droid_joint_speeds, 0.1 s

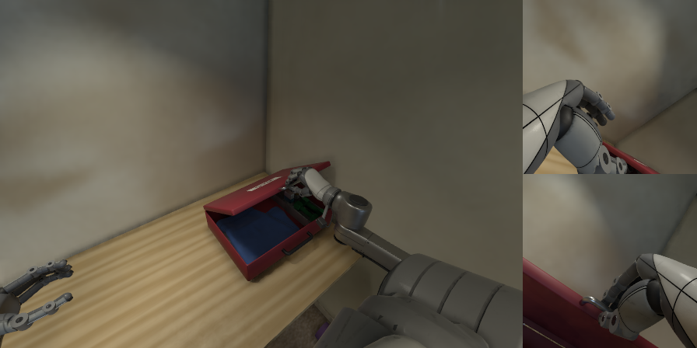R joints -26 45 11 114 -31 -6 77, 503 -533 1124, 78 -5 -62, 62 -4 78, 2, tips 17 40 133, 24 57 135, 6 59 136, -12 60 131. L joints 36 66 -59 126 103 12 48, 555 89 1169, -7 -100 0, -100 7 -3, 59, tips 12 -13 134, 25 -88 136, 7 -88 135, -11 -89 132. Torso joints 885. Base. Head -41 36. Camera 120 -60 1600, 61 -54 -58, -66 -75 0

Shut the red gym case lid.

[-0.01, -0.43, 0.12, -0.09, -0.15, 0.32, -0.20, 1.00, 0.000, 0.001, 0.009, 0.000, 0.000, 0.000, 0.000, 0.000, 0.000, 0.000, 0.000, 0.000, 0.00, 0.00, 0.00, 0.00, -0.01, 0.00, 0.01, 0.43, 0.000, 0.000, 0.000, 0.000, 0.000, 0.000, 0.000, 0.000, 0.000, 0.000, 0.000, 0.000, 0.000, 0.000, 0.000, 0.00, 0.00, 0.00]
